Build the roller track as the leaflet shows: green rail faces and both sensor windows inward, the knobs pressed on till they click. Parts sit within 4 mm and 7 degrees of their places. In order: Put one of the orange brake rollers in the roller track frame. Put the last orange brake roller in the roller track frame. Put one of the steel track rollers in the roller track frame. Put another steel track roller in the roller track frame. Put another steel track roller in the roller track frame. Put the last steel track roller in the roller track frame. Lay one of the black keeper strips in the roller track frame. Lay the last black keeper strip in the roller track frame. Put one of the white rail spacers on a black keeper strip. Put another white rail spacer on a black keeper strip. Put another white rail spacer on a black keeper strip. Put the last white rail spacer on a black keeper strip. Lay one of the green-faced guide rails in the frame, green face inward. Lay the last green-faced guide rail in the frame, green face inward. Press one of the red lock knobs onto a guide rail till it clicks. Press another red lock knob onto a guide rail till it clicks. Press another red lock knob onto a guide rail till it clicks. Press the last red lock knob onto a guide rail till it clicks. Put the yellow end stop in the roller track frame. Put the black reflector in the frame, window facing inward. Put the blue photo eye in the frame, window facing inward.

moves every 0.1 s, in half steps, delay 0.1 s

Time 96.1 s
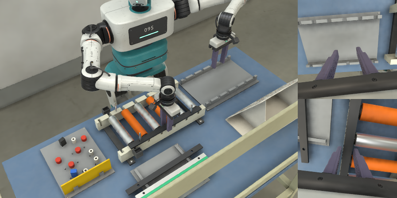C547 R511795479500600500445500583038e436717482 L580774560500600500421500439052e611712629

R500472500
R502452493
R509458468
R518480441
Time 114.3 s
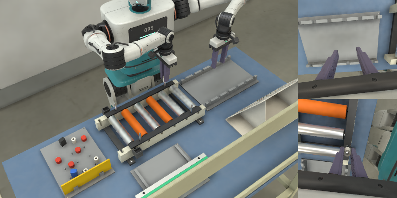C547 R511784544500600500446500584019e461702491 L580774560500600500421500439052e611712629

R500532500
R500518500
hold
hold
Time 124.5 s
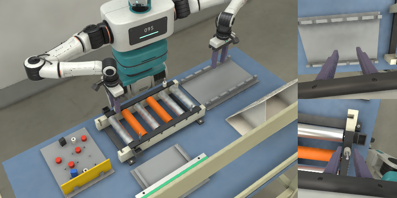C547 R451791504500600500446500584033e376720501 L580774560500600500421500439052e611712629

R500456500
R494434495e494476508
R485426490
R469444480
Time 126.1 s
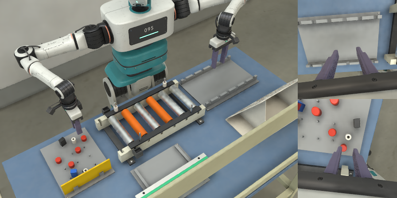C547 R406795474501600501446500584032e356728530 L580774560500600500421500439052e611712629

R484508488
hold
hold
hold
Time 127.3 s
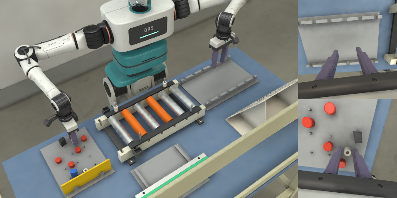C547 R403808471500600500446500584032e357727529 L580774560500600500421500439052e611712629

hold
R500500500500500500478
hold
hold
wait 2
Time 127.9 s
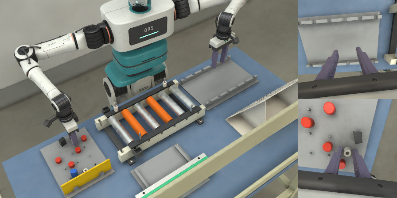C547 R403808471500600500446500584019e357727529 L580774560500600500421500439052e611712629

hold
R500496500
R500478500
R500458500
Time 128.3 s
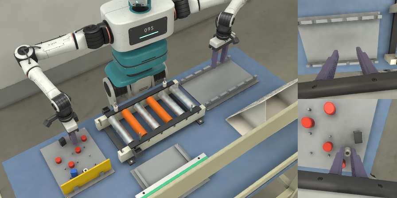C547 R403806471500600500446500584019e357727530 L580774560500600500421500439052e611712629

R500442500
R500434500
R500444500e502508499
R500460500
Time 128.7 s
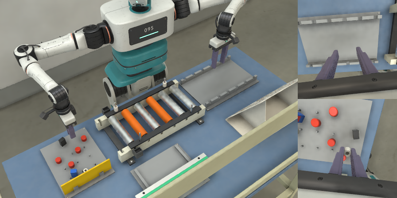C547 R403793471500600500446500584019e356728531 L580774560500600500421500439052e611712629

R500480500
R500494500
hold
hold
R534492494
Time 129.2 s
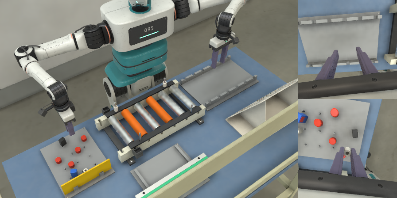C547 R403790471500600500446500584019e356728530 L580774560500600500421500439052e611712629

R568484489
R588478487
R598474486
R601472483
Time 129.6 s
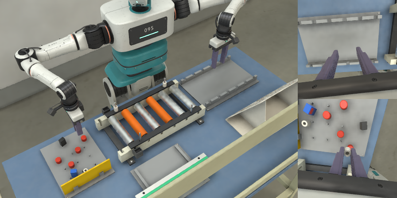C547 R418786469499600500446499584019e363723516 L580774560500600500421500439052e611712629

R601474483
R602474485
R602472485e565468437
R601474483e571464442
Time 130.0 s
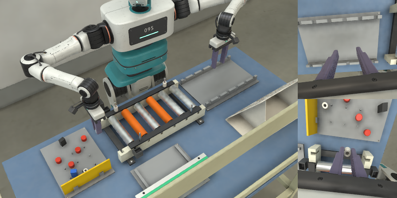C547 R440780465499600501446499584019e378717500 L580774560500600500421500439052e611712629

R601472483
R602474485
R600474485
R597476484
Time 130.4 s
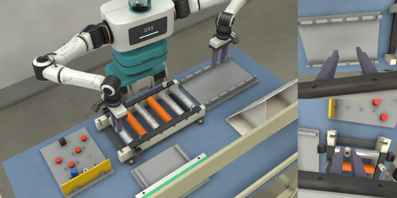C547 R463775462499600501446499584019e396711489 L580774560500600500421500439052e611712629

R591484484
R566502489
R538516495
R514514498
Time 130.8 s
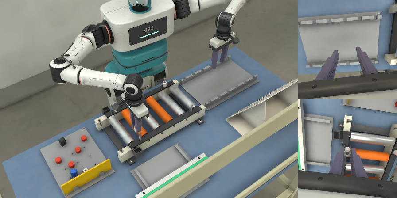C547 R480773459499600501446499584019e410709485 L580774560500600500421500439052e611712629

R504506499
hold
hold
R498504501
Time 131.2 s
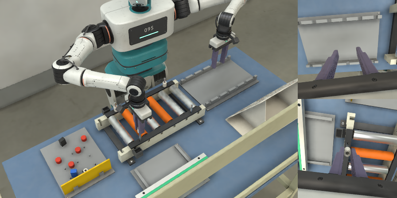C547 R481774459500600500446500584019e410710484 L580774560500600500421500439052e611712629

R498510501
R498514501
R500518500
R500534500
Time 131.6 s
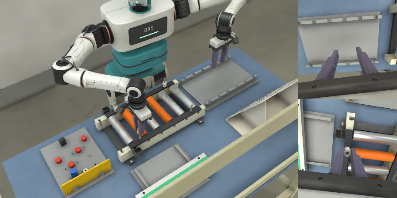C547 R481777459500600500446500584019e410711484 L580774560500600500421500439052e611712629

R500550500
R500554500e499514498
R500546500
R500532500
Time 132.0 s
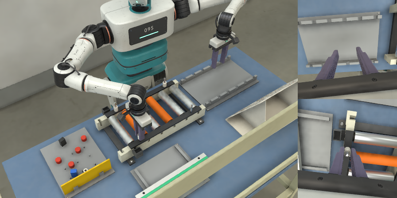C547 R481788459500600500446500584019e410714484 L580774560500600500421500439052e611712629

R500518500
R500508500
hold
hold
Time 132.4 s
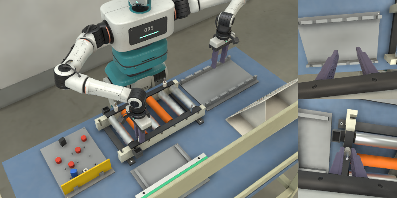C547 R481791459500600500446500584019e410715484 L580774560500600500421500439052e611712629

R500500500500500500514
hold
hold
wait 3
R500494500
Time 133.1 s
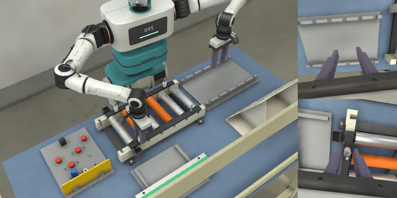C547 R481791459500600500446500584033e410715484 L580774560500600500421500439052e611712629

R500468500
R498440499
R485422492
R468422484
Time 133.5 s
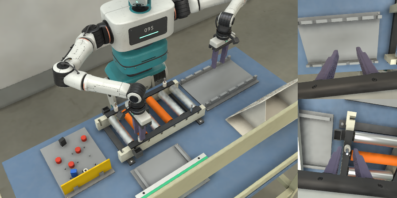C547 R480779459500600500446500584033e409711484 L580774560500600500421500439052e611712629

R442450471
R420484461
R409504454
R407512452e448508521
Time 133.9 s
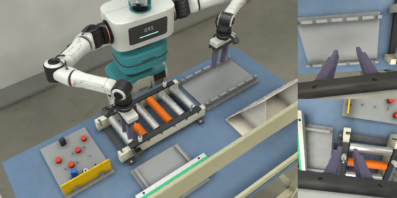C547 R464773450501600500446500584033e399711488 L580774560500600500421500439052e611712629

R405516455
R405518455
R407522454
R407522454
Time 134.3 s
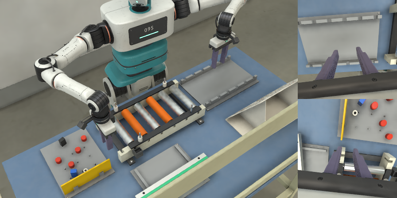C547 R443777440501600500446500584033e389714492 L580774560500600500421500439052e611712629

R409528454
R414536456
R432548466
R454560478
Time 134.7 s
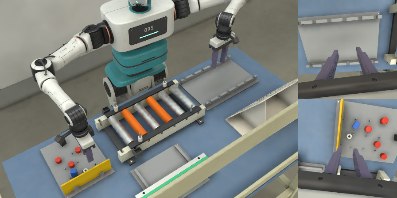C547 R425785431501600501446500584033e385718495 L580774560500600500421500439052e611712629

R478562488
R493556496
R500534500e499502502
R502510499
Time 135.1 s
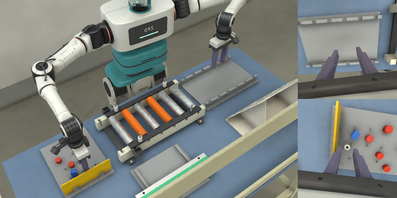C547 R422797430500600500446500584033e385721495 L580774560500600500421500439052e611712629

hold
hold
R501520502
R499540502
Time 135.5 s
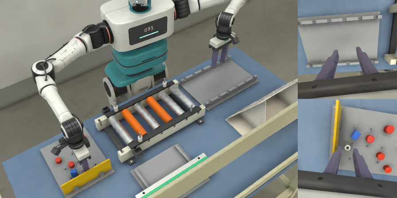C547 R422798430500600500446500584033e385721494 L580774560500600500421500439052e611712629

R499544502
R500538500
R500530500
R500520500
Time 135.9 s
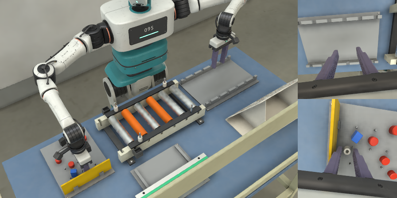C547 R422807430500600500446500584033e386724494 L580774560500600500421500439052e611712629

R500510500
hold
hold
R500500500500500500477
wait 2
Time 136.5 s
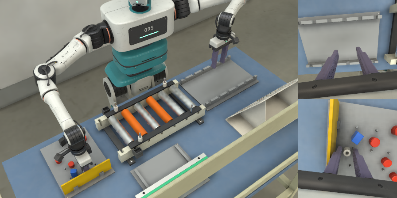C547 R422808430500600500446500584033e386724494 L580774560500600500421500439052e611712629

hold
hold
hold
R500496500
R500478500
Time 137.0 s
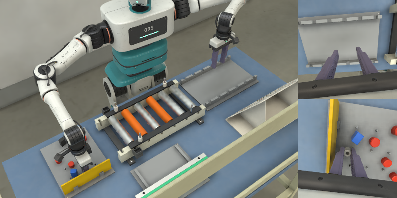C547 R422808430500600500446500584018e386724494 L580774560500600500421500439052e611712629

R500458500
R500442500
R500434500
R500444500
